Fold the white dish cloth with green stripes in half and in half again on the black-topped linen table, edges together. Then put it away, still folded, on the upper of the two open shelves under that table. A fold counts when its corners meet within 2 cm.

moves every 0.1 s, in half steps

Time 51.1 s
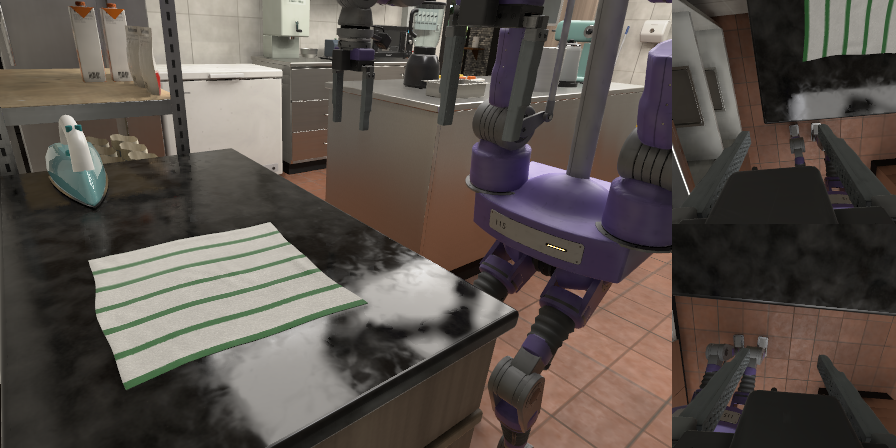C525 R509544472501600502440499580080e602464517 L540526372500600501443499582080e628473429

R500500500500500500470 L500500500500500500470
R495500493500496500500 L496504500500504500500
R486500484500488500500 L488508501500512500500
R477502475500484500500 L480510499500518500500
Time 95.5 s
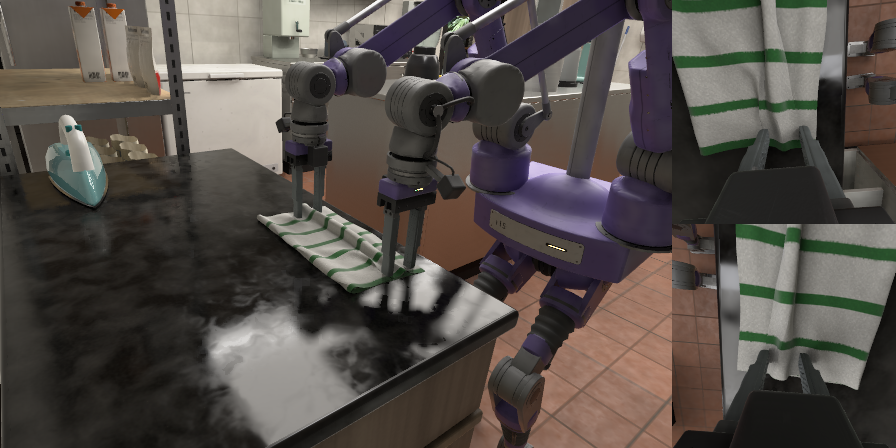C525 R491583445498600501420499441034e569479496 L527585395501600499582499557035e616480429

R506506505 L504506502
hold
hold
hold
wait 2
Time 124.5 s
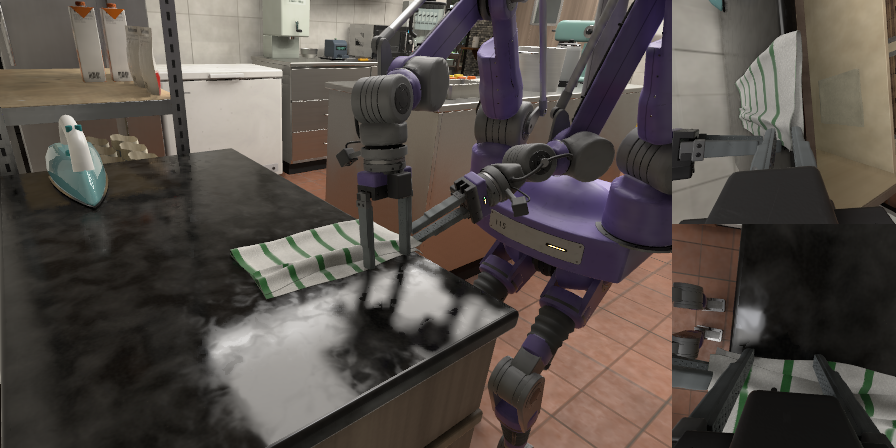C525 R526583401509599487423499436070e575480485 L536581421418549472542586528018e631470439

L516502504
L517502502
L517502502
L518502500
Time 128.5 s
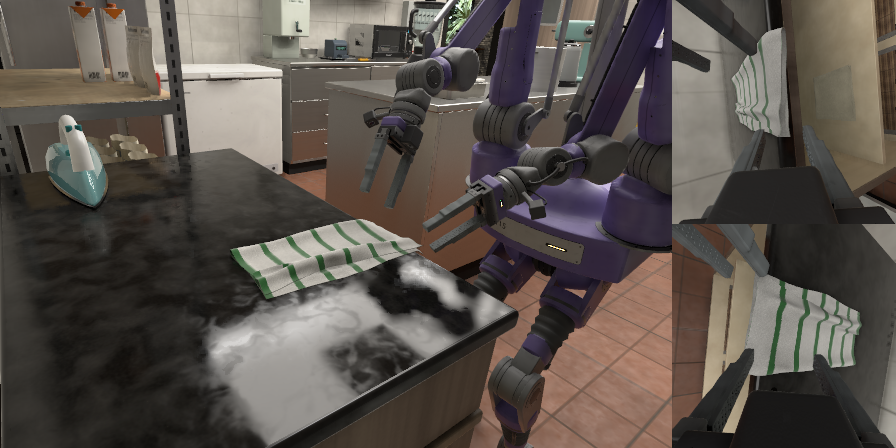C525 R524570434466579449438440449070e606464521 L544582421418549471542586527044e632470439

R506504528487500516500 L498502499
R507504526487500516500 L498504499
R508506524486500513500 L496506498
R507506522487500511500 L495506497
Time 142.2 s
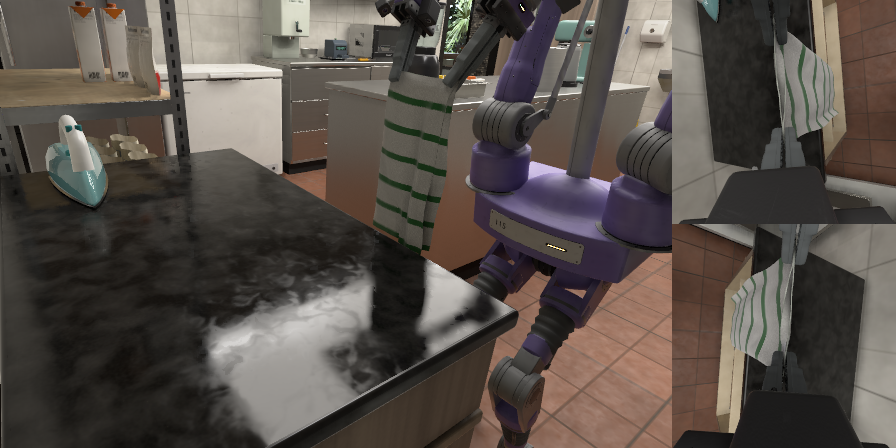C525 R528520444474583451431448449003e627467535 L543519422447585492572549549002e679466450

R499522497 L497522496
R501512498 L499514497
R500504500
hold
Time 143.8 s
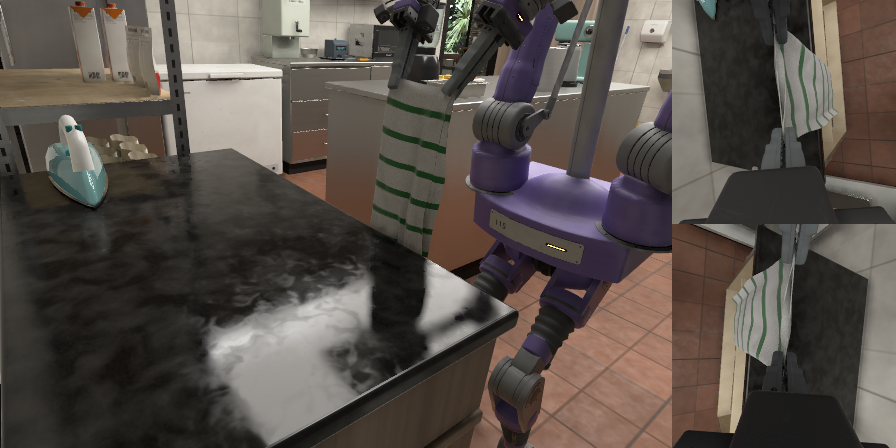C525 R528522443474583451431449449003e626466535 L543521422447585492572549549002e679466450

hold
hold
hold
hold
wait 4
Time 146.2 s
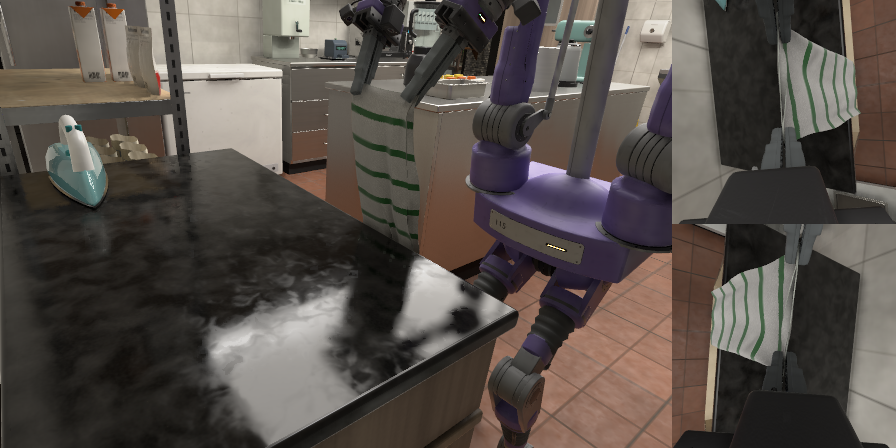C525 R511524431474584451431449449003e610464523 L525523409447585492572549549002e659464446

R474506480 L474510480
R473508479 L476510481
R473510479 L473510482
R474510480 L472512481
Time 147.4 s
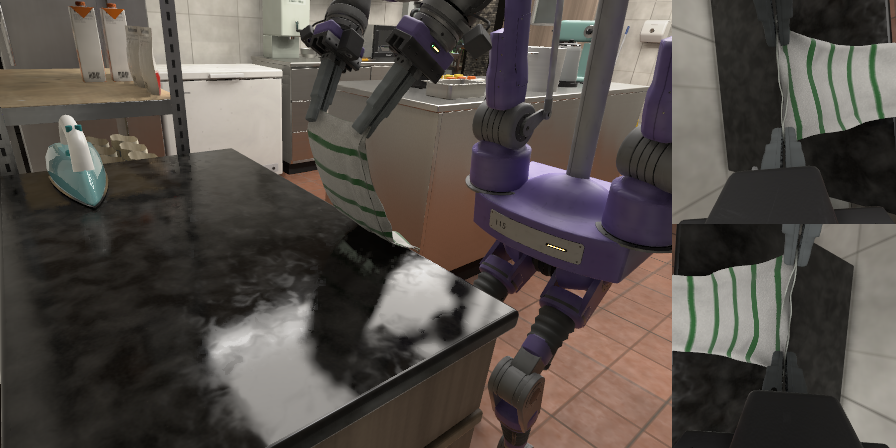C525 R494533418472582450432447450003e592466511 L508532397445583491571551548002e640467439

R478516482498500504500 L479518484496500503500
R480516483498500504500 L479520484496500503500
R479516484496500503500 L477520483498500504500
R478518486 L478520482
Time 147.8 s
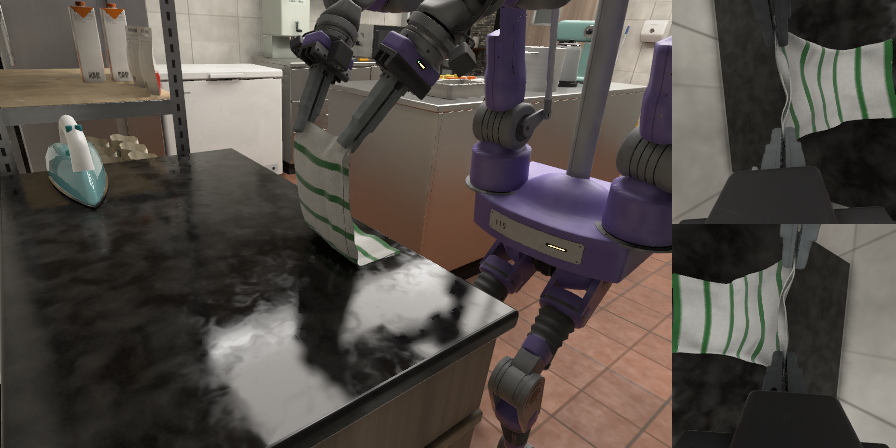C525 R489537414471581449433444451003e588468508 L503536393443582490570554547002e636469437

R480518487499500502500 L480518483498500504500
R481518488498500504500 L481516485
R481516488 L482516486496500503500
R482516486498500504500 L482516486
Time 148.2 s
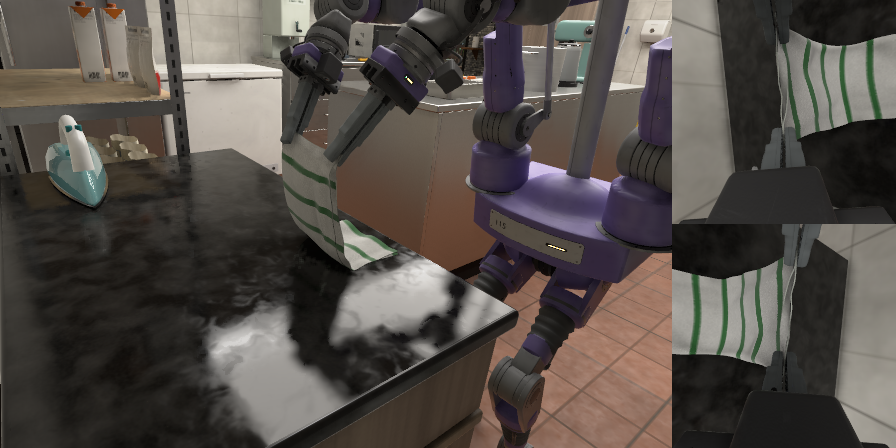C525 R485541412469579448434442451003e584469505 L499540390442580488569556546002e632470435

R482518486498500504500 L482518486499500502500
R483518489 L482518486498500504500
R483518489499500502500 L481516488
R485518490498500504500 L482516491499500502500
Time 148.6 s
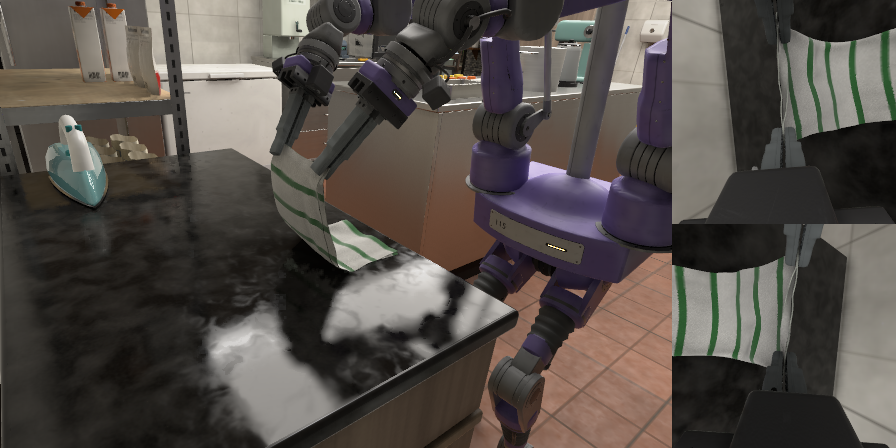C525 R481545409467578447436440452003e581471502 L495544387440579488568558545002e628472434

R485516490 L485516490499500502500
R487514491497500501500 L485514490498500504500
R487514491497500501500 L485512490
R485512490499500502500 L487512491499500502500
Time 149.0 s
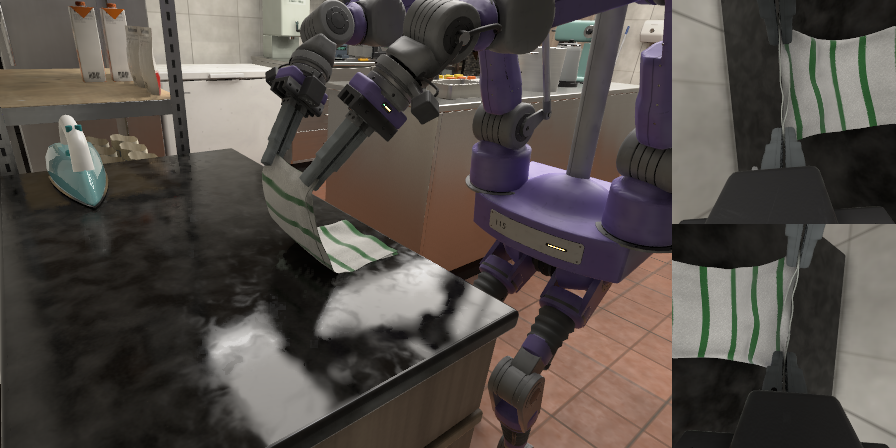C525 R478548407467577446436439453003e578473500 L491547385439578487567559545002e625474432

R487512491499500502500 L489512492497500501500
R489512492499500502500 L489512490
R490510493499500502500 L491512491499500502500
R493510492499500502500 L492512494
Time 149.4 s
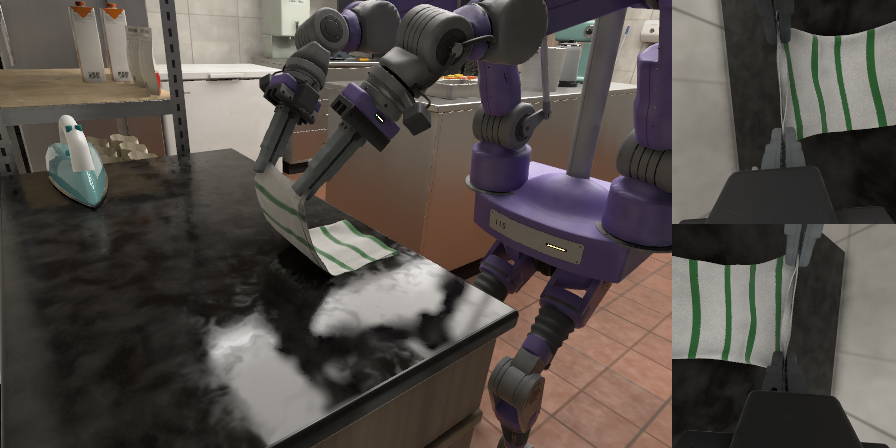C525 R475550405466576445437438453003e576474499 L489550383438577486566561544002e622476431

R496506495 L495506497499500502500
L498502499
hold
hold
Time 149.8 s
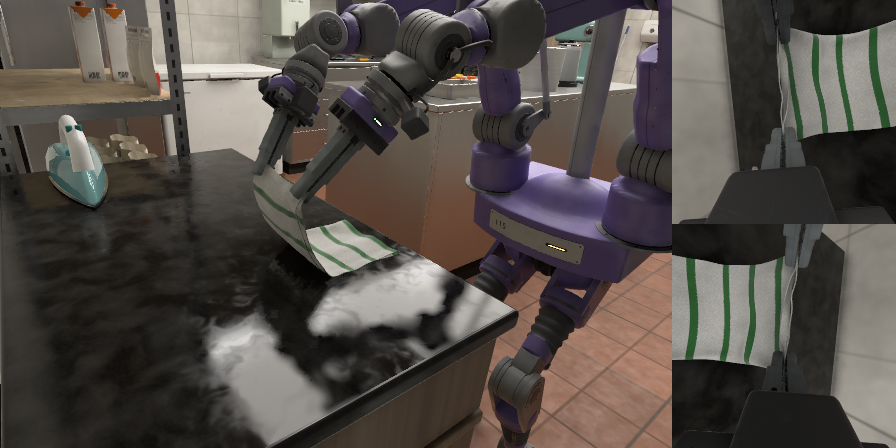C525 R475551405465576445437437453003e575475498 L489550383438577486566561544002e622476431

R504500502499500502500 L505500503
R508498506 L510500507499500502500
R513498509499500502500 L512500511
R512500511498500504500 L512502511499500502500
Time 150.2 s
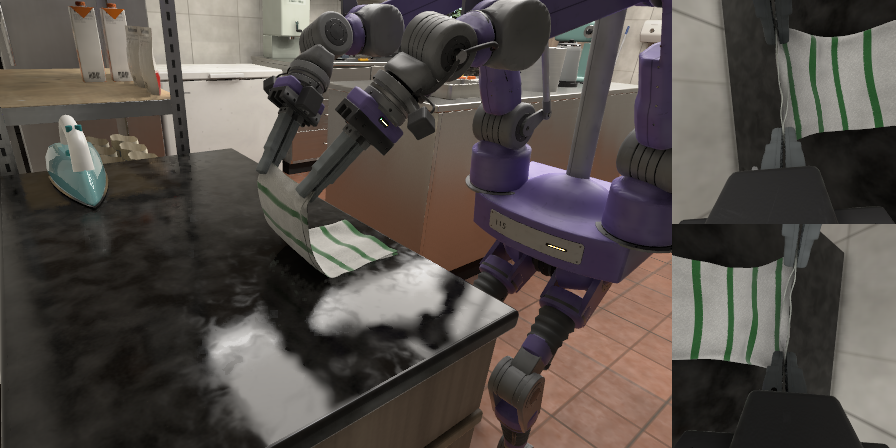C525 R477551406464575444438436454003e577474499 L491550384437576485565562544002e623475431

R512502511 L515502510498500504500
R514502512497500501500 L517500511
R519500512497500501500 L518500514497500501500
R519500512498500504500 L518502514496500503500
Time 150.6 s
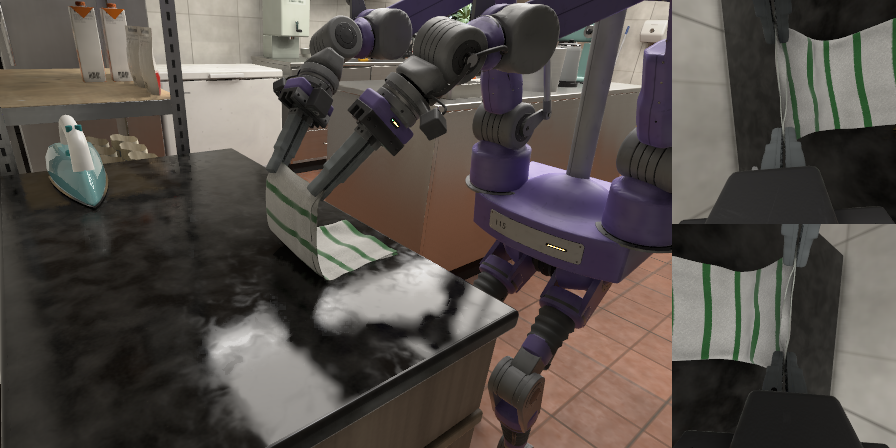C525 R480551409463573443439434455003e580472502 L494551387436575484564564543002e627473433

R519502512498500504500 L519502515498500504500
R518504514498500504500 L519500515498500504500
R518504514498500504500 L520500517498500504500
R520502513498500504500 L521502516498500504500
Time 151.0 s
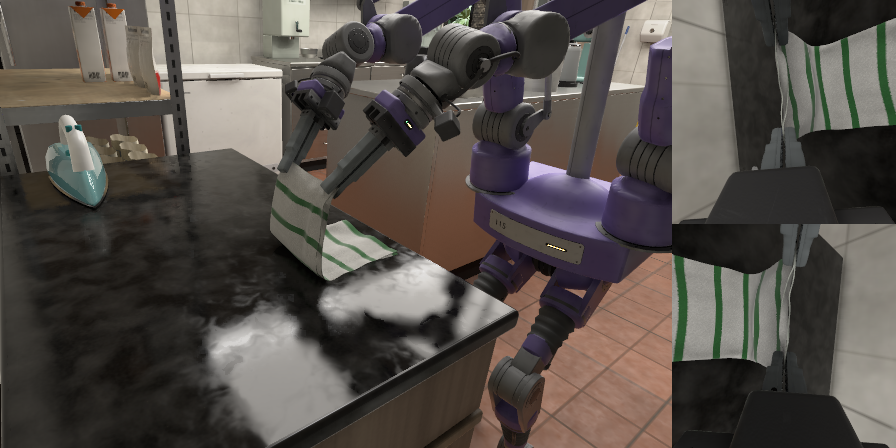C525 R484552412461571442441432456003e584470505 L499551391433573483562567542002e632470435

R520504513496500503500 L524504515496498503500
R520506513496498503500 L524506515496498503500
R521506516498498504500 L523506517498500504500
R520506517497500505500 L522506518497500505500
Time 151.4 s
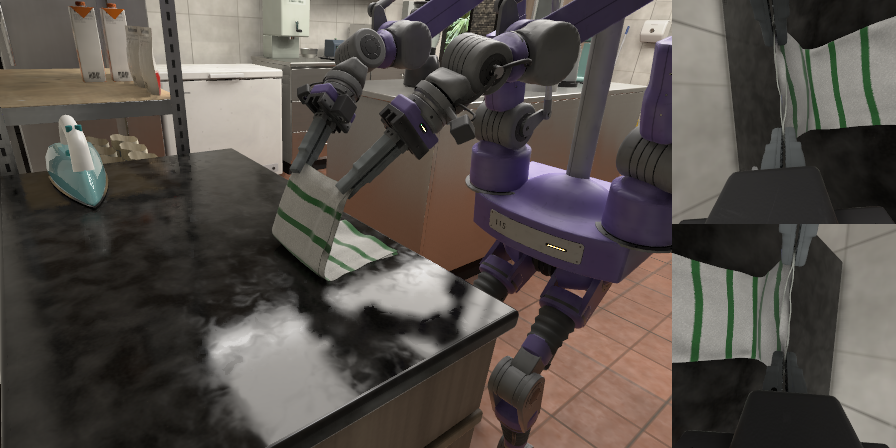C525 R489553415459569440444429457003e588468507 L504552394432570481560569541002e637468438

R520508517497500505500 L524506519
R520508517498498504500 L522508518496500503500
R520508517496498503500 L520508517495500504500
R520508517495500504500 L521510516497498505500
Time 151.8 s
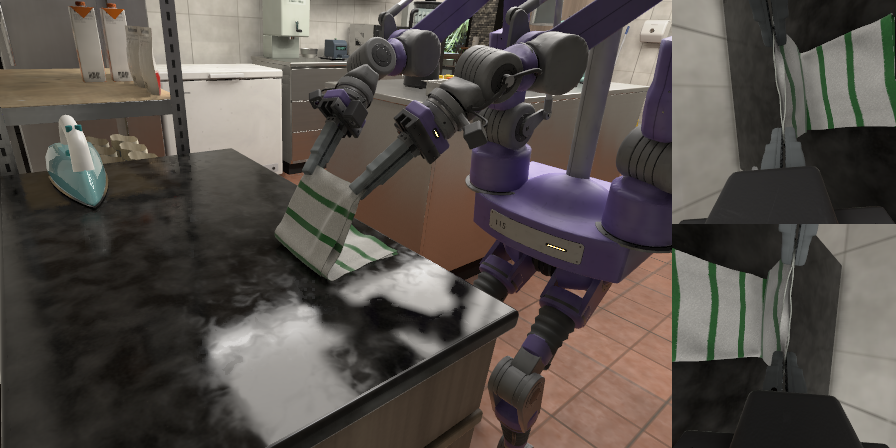C525 R494555419458566438446427459003e592467510 L509554398429567479557572539002e641467440

R520510517497500505500 L523510517497498505500
R518510516497498505500 L523510517495500504500
R518512516495498504500 L520512517495500504500
R519516515495500504500 L518514516497498505500
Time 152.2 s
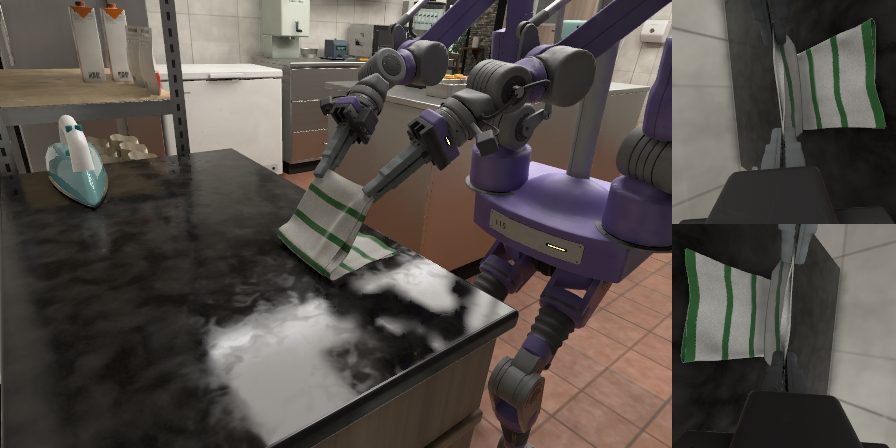C525 R498557422455562436449423461003e595466512 L514556401427564476554575537002e645466441

R518516514497500505500 L517516516497498505500
R518516514497498505500 L518518514495500504500
R516518513495498504500 L518520514495500504500
R511518513495500504500 L517520516495500504500
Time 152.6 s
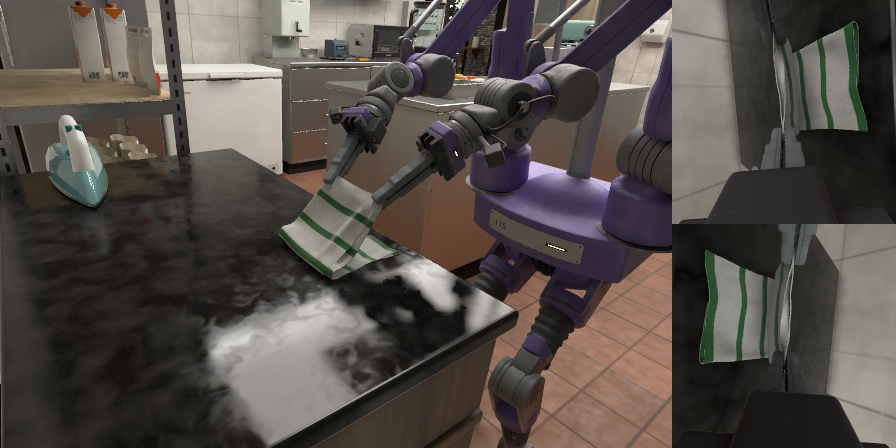C525 R502561425454559434453420463003e596465513 L517560405425560474551579535002e646466442

R510518512497500505500 L515520515498498504500
R511520510497500505500 L514522512498498504500
R511522510497500505500 L512522511495500504500
R512522511497498505500 L512522511495500504500
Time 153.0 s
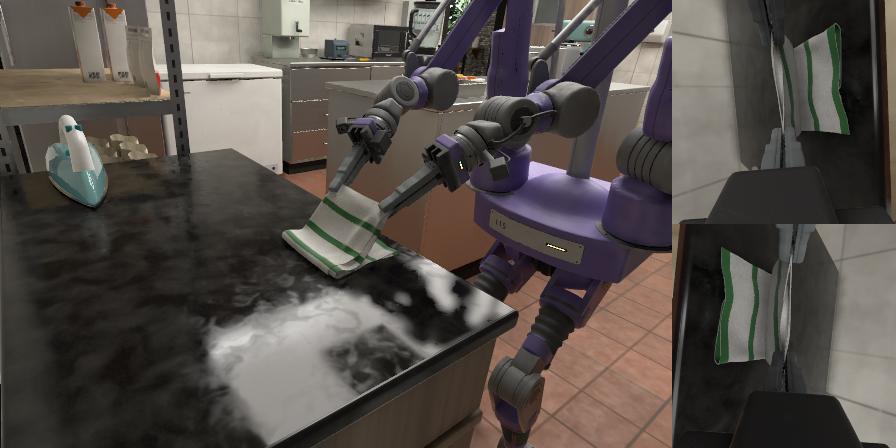C525 R504566427451555432456417464003e594466512 L521565407423557472548581533002e645466441

R511520510496498503500 L511522510497500505500
R510520507496500503500 L507520508497500505500
R509522505497500505500 L508520506496500503500
R509522505497500505500 L508520506496498503500
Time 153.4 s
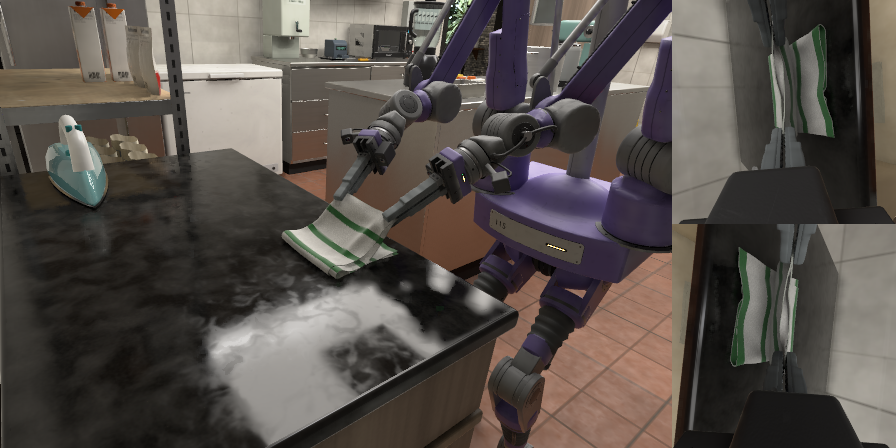C525 R506570429450552431459415467003e591467510 L523570409421554470545584531002e641467440

R506518505495500504500 L508518506495498504500
R504516505495498504500 L505518507495500504500
R504516505498498504500 L505518507497500505500
R507516504498500504500 L504516505498500504500
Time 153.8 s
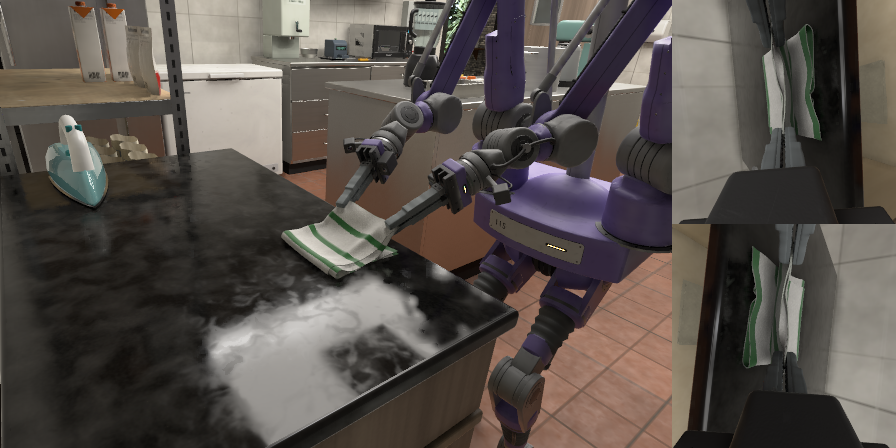C525 R507574430449548429462413468003e587468508 L524574410419550468541586530002e636468439

R505516503498500504500 L505516503498500504500
R504514500498500504500 L505516503496500503500
R504514502496500503500 L504514502496500503500
R504510502496500503500 L502512501498500504500
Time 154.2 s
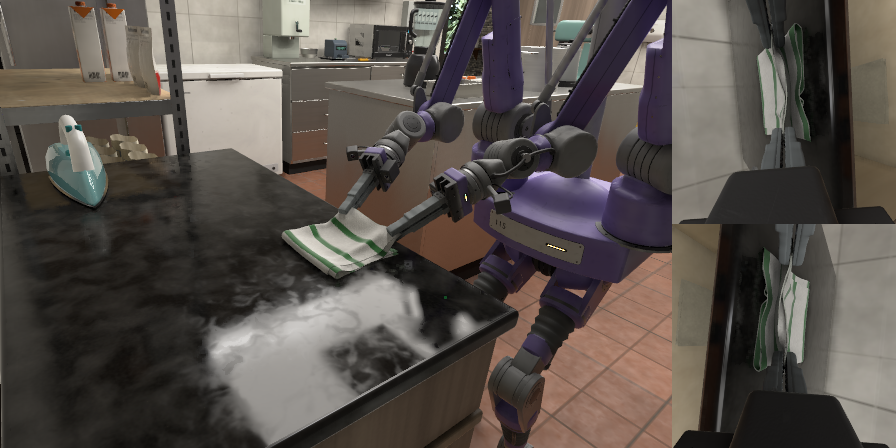C525 R508577430448546428464412470003e583470505 L525576411418547467540587528002e631470438

R502506501 L500508500
hold
hold
hold
R500502500 L500502500
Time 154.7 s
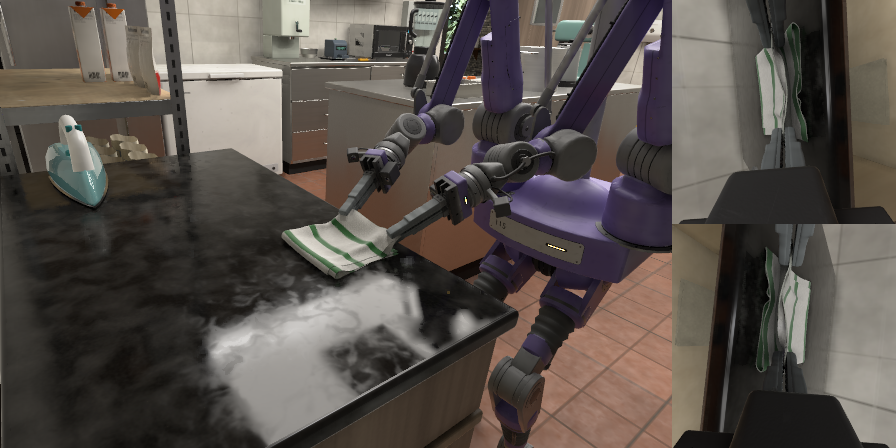C525 R509578431447545428465411471003e582470504 L525577411418547467539588528002e629471438

R502504501 L500504500
R501504503 L502506501
R501506503 L504506502
R504506502 L504506502
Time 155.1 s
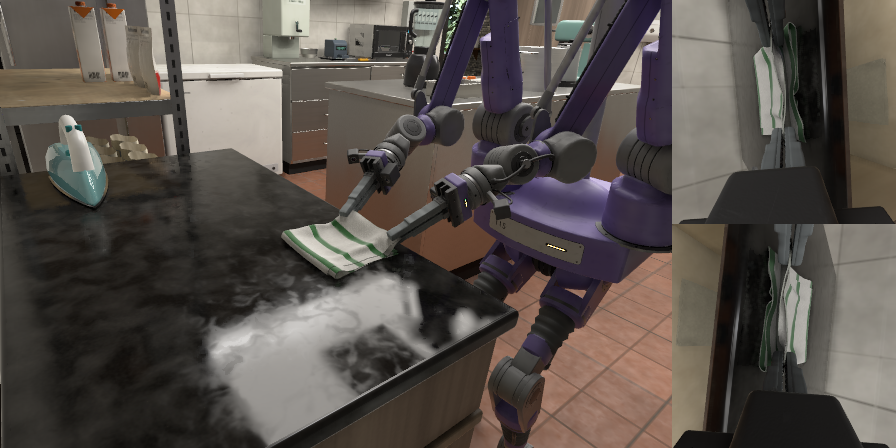C525 R509579431447545428465411471003e581471503 L525579411418546467539588527002e628471437

R502506501 L504506502
hold
R500500500
hold
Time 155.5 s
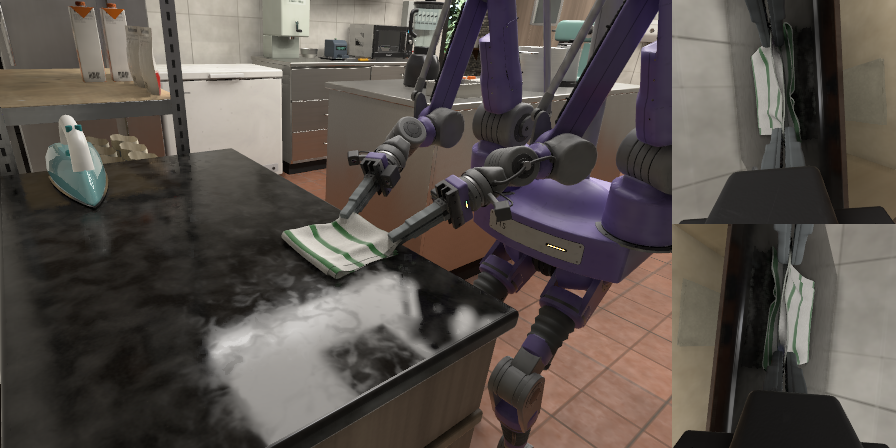C525 R509579431447545428465411471003e580471503 L526579411418547467539588528002e627472437

hold
R500500500500500500515 L500500500500500500515
R500500500500500500511 L500500500500500500511
hold
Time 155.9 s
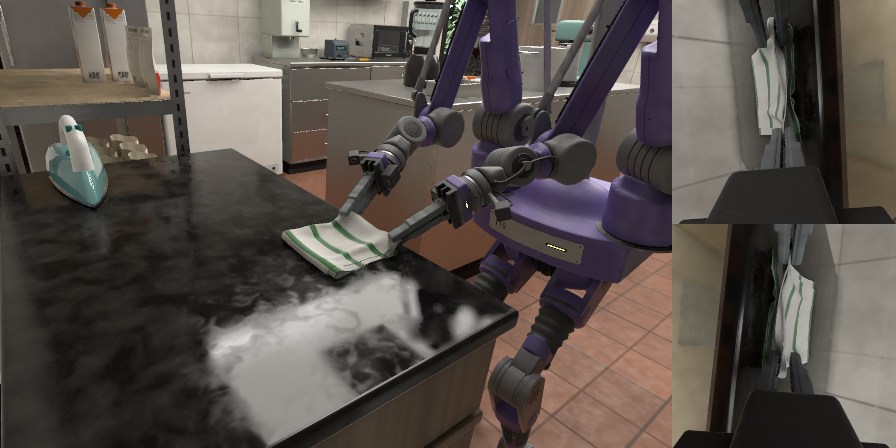C525 R509579431447545428465411471017e580471503 L526579411418547467539588528004e627472437

hold
hold
hold
R500502500500500500506
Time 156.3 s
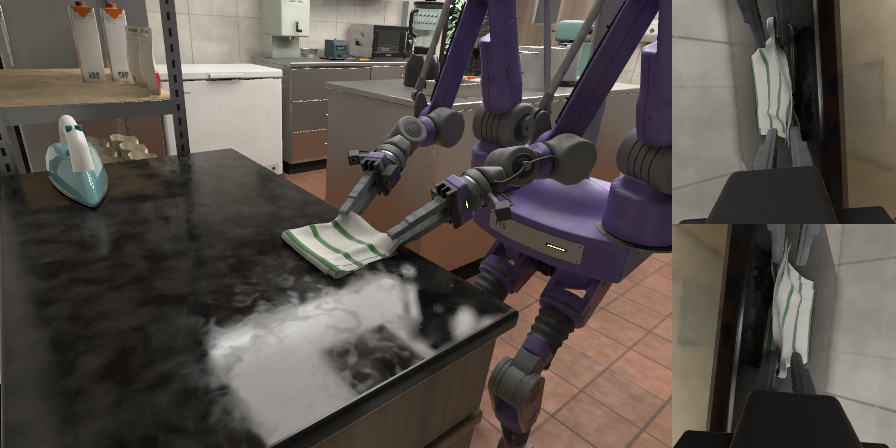C525 R509579431447545428465411471014e580471503 L526579411418547467539588528013e627472437

R504502502 L504500502
R506500505 L507500504
R510500507 L511500506
R511502508 L511500508
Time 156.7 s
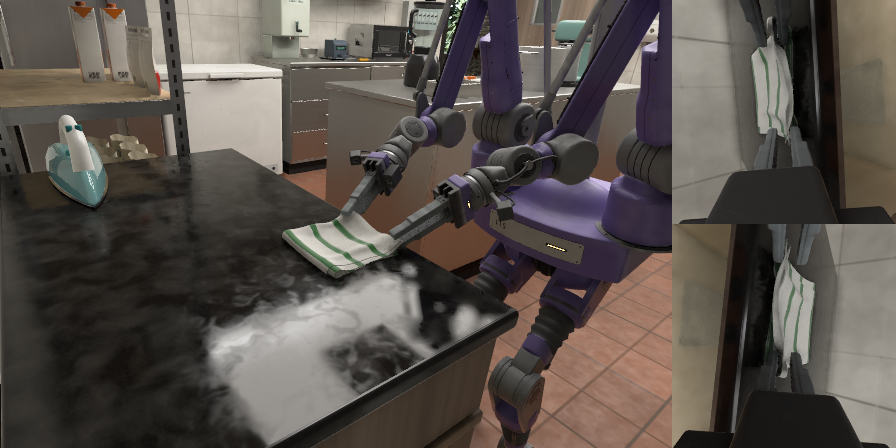C525 R510580432447545428465411471013e581471503 L527579412418547467539588528013e628472437

R513500509 L511498508
R513498509 L512498511
R513498509 L512498511
R515500510 L513500509
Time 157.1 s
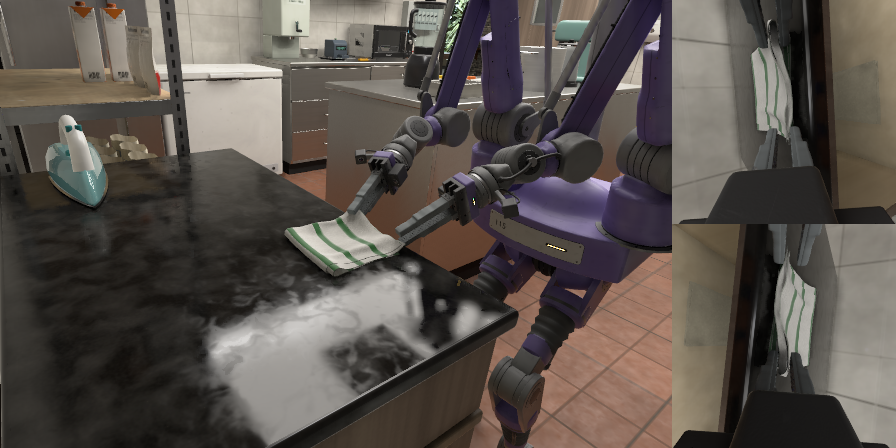C525 R513579434447545428465411471013e582470504 L530579414418546467539588527013e629471438

R513500509 L513500509
R511498510 L511498508
R509496509 L510496507
R507496508 L508496506
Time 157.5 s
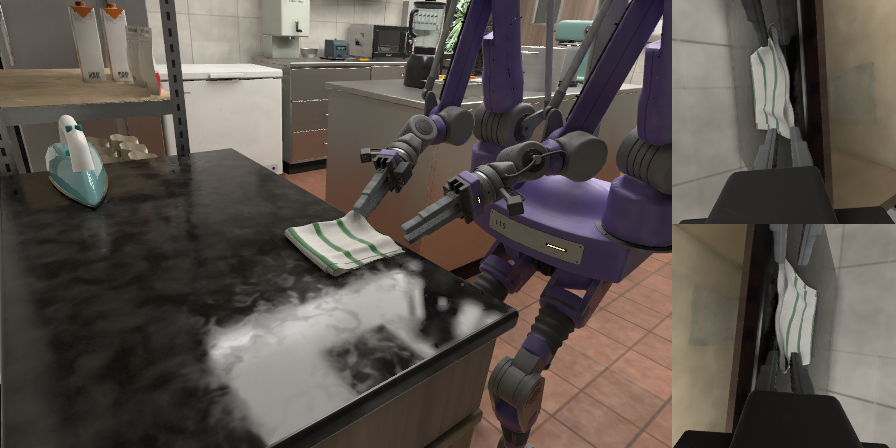C525 R516579436447545428465411471013e583470505 L532579416418547467539588527013e631470439

hold
hold
hold
R505500503 L505502503
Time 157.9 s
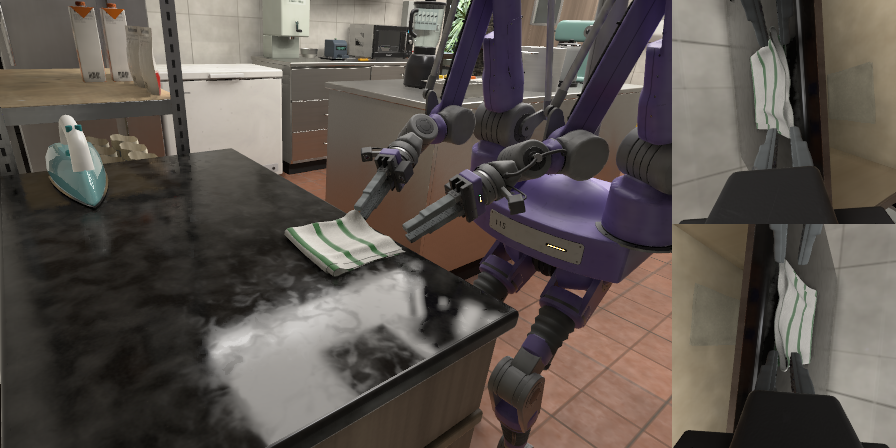C525 R516579437447545428465411471013e584469506 L533578416418547467539588528013e631470439

R511500506501502498500 L510502507501502498500
R513500509 L511502508502502496500
R514500512502502496500 L513502509502502496500
R514502512504502497500 L511500508
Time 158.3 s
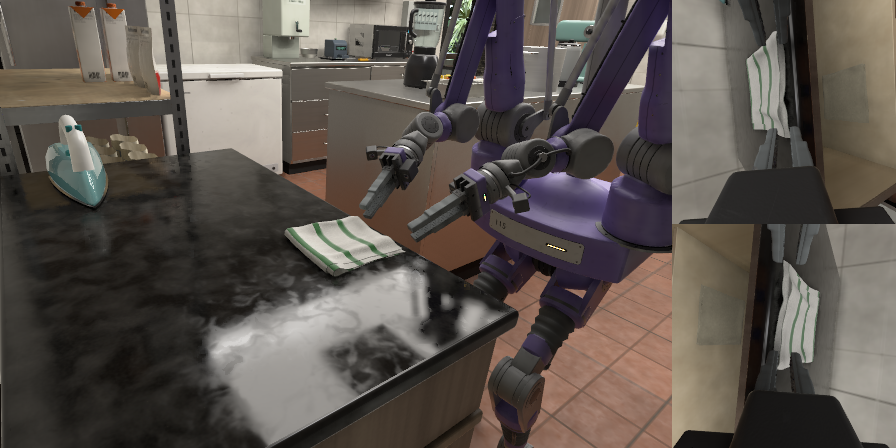C525 R519579439447547429462412470013e586468507 L536579418418549469541587528013e633469439

R513502509 L511500508503502499500
R507500504501502498500
hold
hold
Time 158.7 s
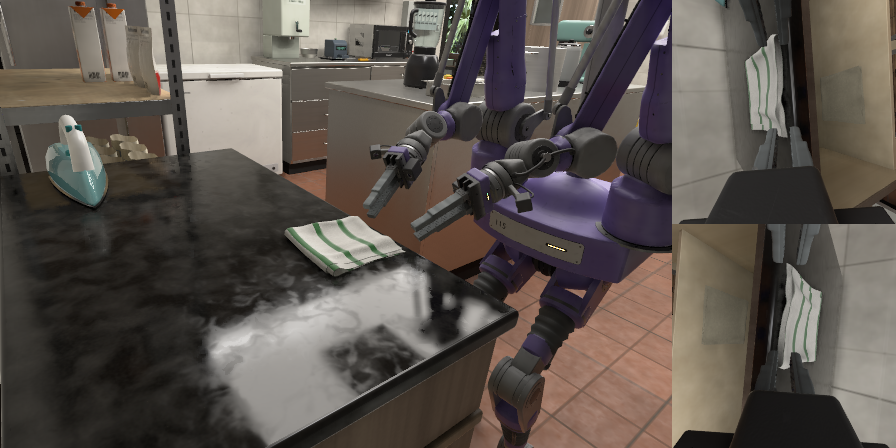C525 R521579440447548430461413470013e588468508 L537579419418549470541586528013e635469440

hold
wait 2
Re513504509 Le519502503
Re523506517 L500498500e529506506
R502498501e530510520 Le537508508
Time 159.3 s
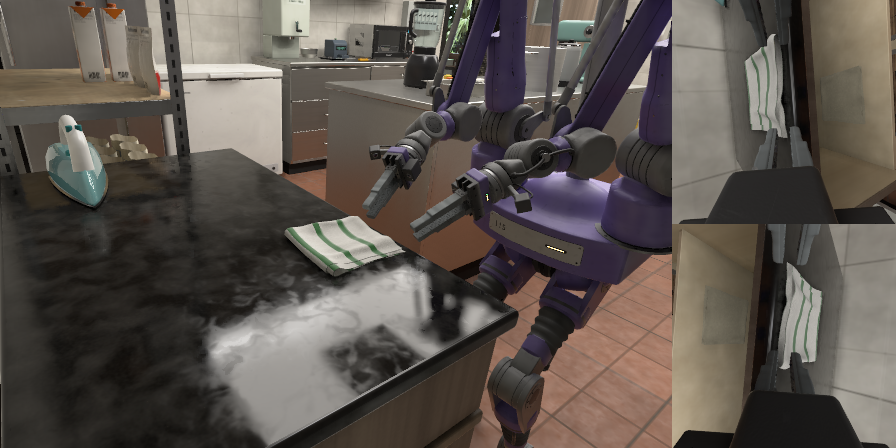C525 R521579440447548430461413470013e590468509 L537579419418549470542586528013e637469440

Re533510524 Le538510509
Re534514525 Le541512508
R498498499e538518527 Le545516510
Re543522529 Le549520510
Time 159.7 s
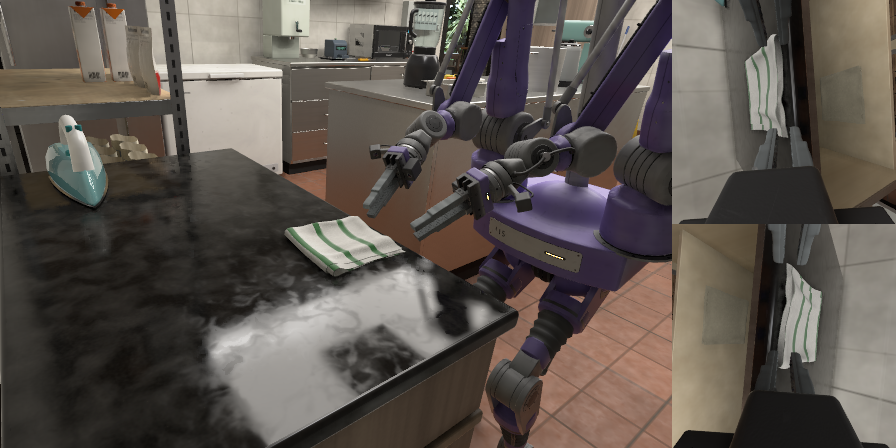C525 R521579440447548430461413470013e598471515 L537579419418549470542586528013e646472442

Re543526529 Le553524510
Re545530530 Le553528510
Re547534531 Le555532511
Re547538531 L500498500e556536509
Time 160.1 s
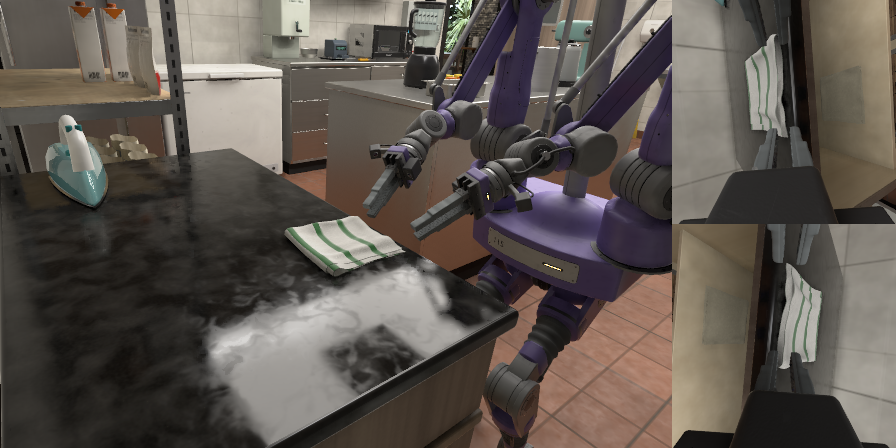C525 R521579440447548430461413470013e608478522 L537579419418549470542586528013e657478444

Re547542531 Le556540509
Re545544530 Le554542508
Re542546528 Le551544506
Re540548528 Le549546505
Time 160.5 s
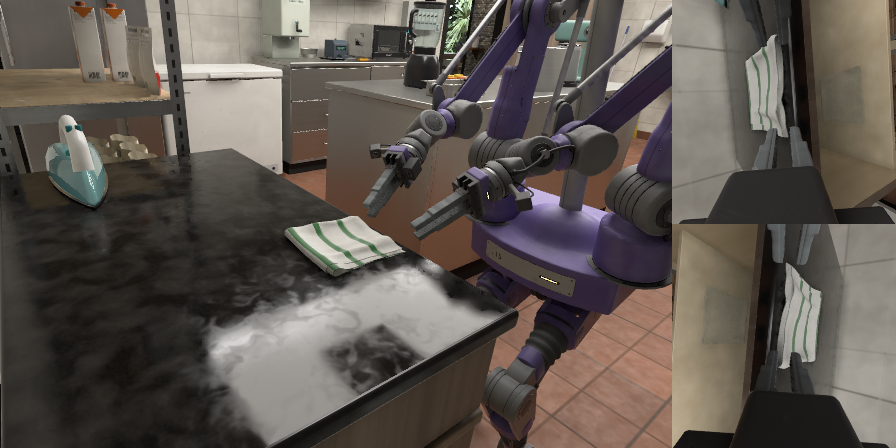C525 R521579440447548430461413470013e619487529 L537579419418549470542586529013e669487446

Re539550525 Le546548504
Re535552523 Le544550503
Re534554522 Le540552501
Re532556521 Le538554500
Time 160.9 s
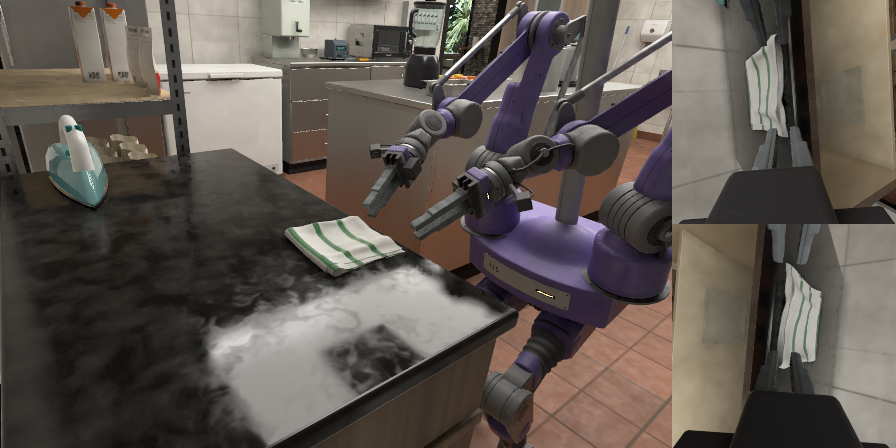C525 R521579440447548430461413470013e627499534 L537579419418549470542586528013e679498446

Re529556518 Le536554496
Re526556516 Le531554496
Re522554514 Le528554494
Re519554512 L500502500e524554492
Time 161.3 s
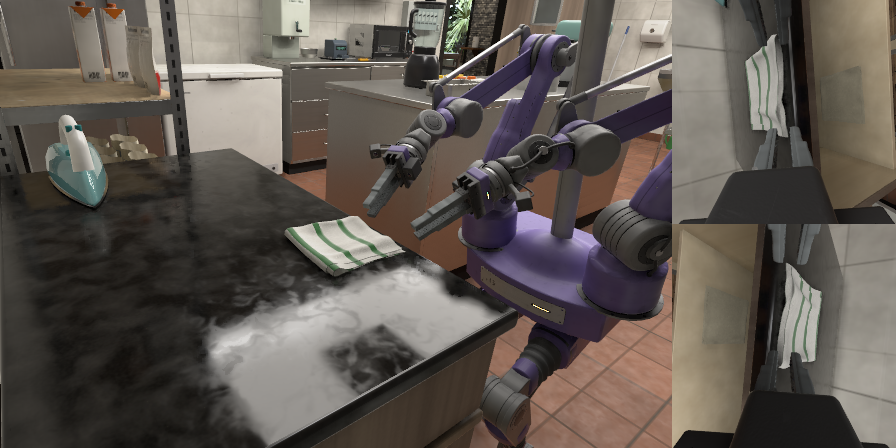C525 R521579440447548430461413470013e632511538 L537578419418549470542586528013e686510445

R500502500e518554509 Le523552491
Re514546507 Le518546491
Re509536505 Le513536493
Re507526504 Le507526495
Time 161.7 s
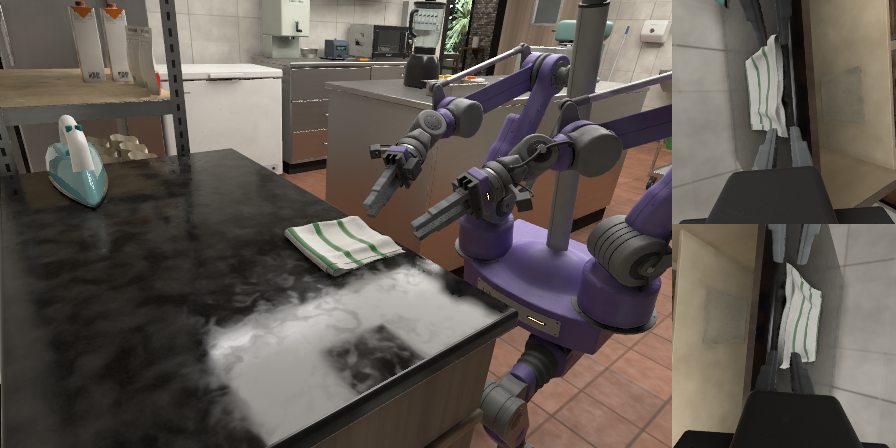C525 R521579440447548430461413470013e635521539 L537579419418549470542586528013e690520443

Re504520502 Le505520496
hold
Re502510501 Le501510498
hold
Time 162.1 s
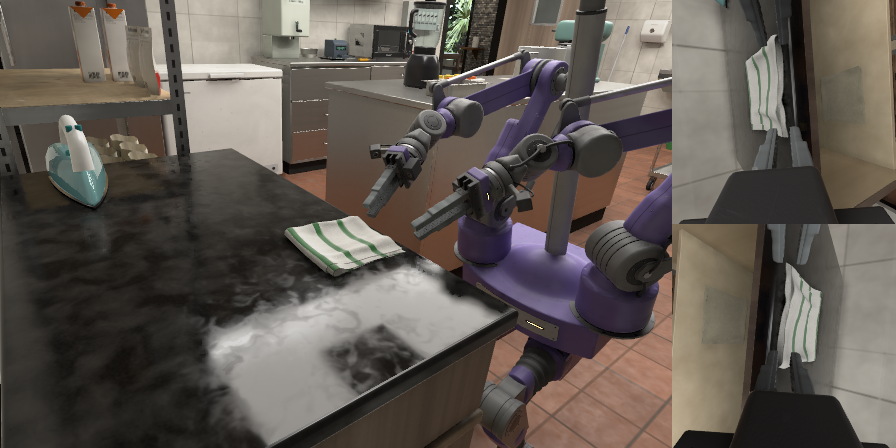C525 R521579440447548430461413470013e636524540 L537579419418549470542586528013e691524442

hold
hold
hold
R498504499500500500540 L493504501499500497540
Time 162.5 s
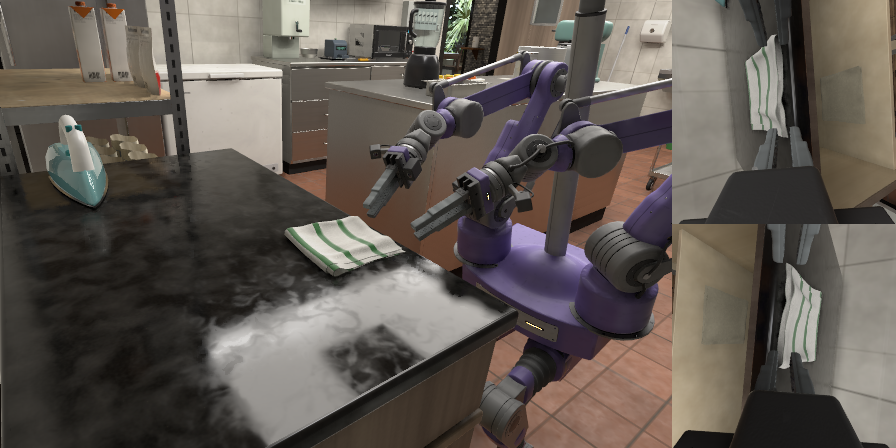C525 R521579440447548430461413470013e636525540 L537579419418549470542586528013e691524442

R495506497500500500540 L484508501499498497540
R493510496500500500540 L478508502498496499540
R491510495501502498540 L480508503499496497540
R491512495501502498540 L480512503497496496540
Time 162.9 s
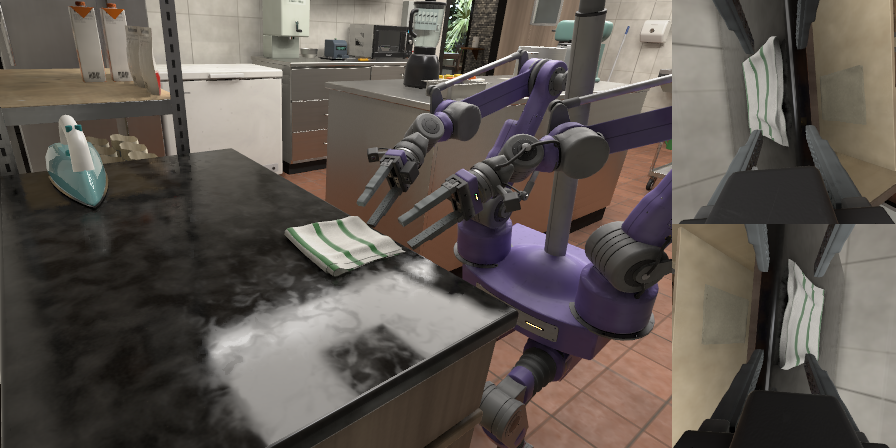C525 R519581439446548431461413470055e634524539 L532581420420551467543586528058e685522440

R492514494501500498532 L481514501497494496529
R492514494 L483516498499496497500
R490514493503502499500 L484518492499498497500
R489518490 L487520486499498497500
